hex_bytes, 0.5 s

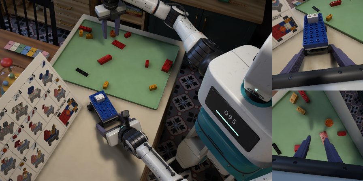R -63 1030 1071, -1 100 -1, 89 1 45, 48. L -48 1090 627, -39 64 66, 86 0 51, 89. Base. Camera 1110, 4 81 59, 100 -5 0

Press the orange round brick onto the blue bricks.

AAC9A18947F87FB828A0F80080080080080080060A800800800
